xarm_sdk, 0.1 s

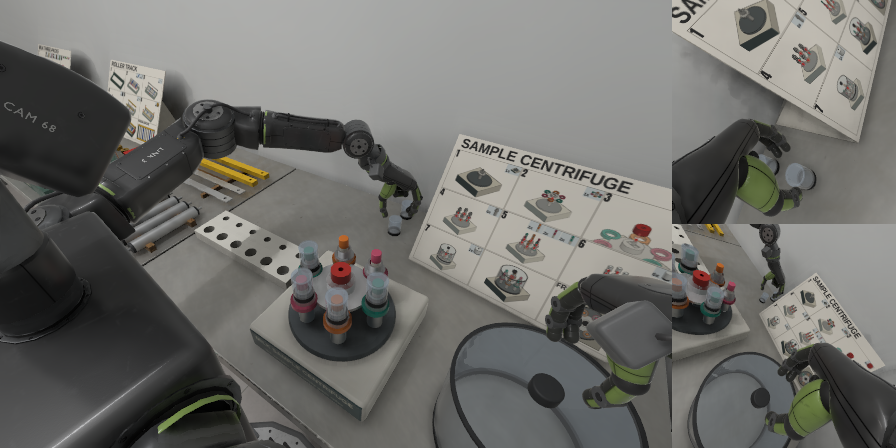R 342 -369 243, 0 0 -100, 81 58 0, 49, tips 15 15 124, 23 79 126, 6 79 125, -10 40 66, -21 39 60. L 643 22 69, 0 0 -100, -77 64 0, 48, tips 15 -15 124, 24 -79 125, 6 -79 125, -10 -40 66, -22 -40 59. Base. Camera 67 -307 550, 57 54 -62, 67 -74 -3
right.set_servo_cartesian([341.7, -369.2, 242.9, 179.8, -0.1, 125.4])
right.set_gripper_position(435)
right.move_thumb(15.1, 14.7, 124.4)
right.move_index(23.4, 79.0, 125.6)
right.move_middle(6.1, 78.6, 125.2)
right.move_ring(-9.8, 40.3, 66.2)
right.move_little(-21.4, 39.3, 59.7)
left.set_servo_cartesian([643.1, 22.3, 68.8, 179.9, 0.0, -129.5])
left.set_gripper_position(427)
left.move_thumb(14.8, -15.4, 124.3)
left.move_index(24.0, -78.7, 125.3)
left.move_middle(6.1, -78.5, 125.4)
left.move_ring(-10.1, -39.9, 65.7)
left.move_little(-21.7, -39.5, 59.2)
base.move(0.0, 0.0, 0.0)

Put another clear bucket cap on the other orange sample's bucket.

right.set_gripper_position(432)
right.move_thumb(14.9, 14.1, 124.4)
right.move_middle(6.0, 79.0, 125.2)
right.move_ring(-9.9, 40.2, 65.5)
right.move_little(-21.0, 39.2, 59.1)
left.set_servo_cartesian([642.9, 22.4, 67.1, 179.9, 0.0, -129.6])
left.set_gripper_position(426)
left.move_thumb(14.8, -15.5, 124.3)
left.move_middle(6.1, -79.3, 125.3)
left.move_ring(-10.1, -39.9, 65.1)
left.move_little(-21.6, -39.5, 59.3)
base.move(-0.1, 0.0, 0.0)
